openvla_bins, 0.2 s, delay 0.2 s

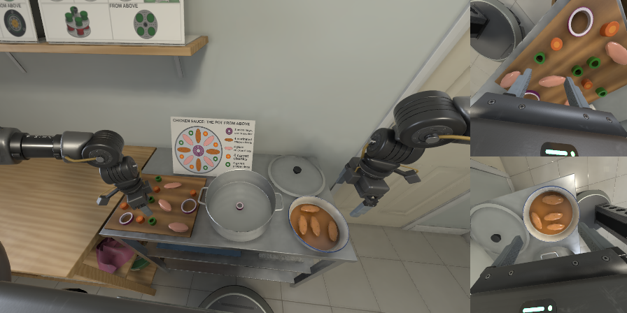R 358 125 500, 0 72 70, -12 69 -71, 110. L -341 190 610, 1 72 69, -50 -60 63, 65. Base. Camera 664, 0 -72 -70

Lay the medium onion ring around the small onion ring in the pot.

128 128 128 128 128 128 255 99 138 131 128 128 128 151 128 128 128
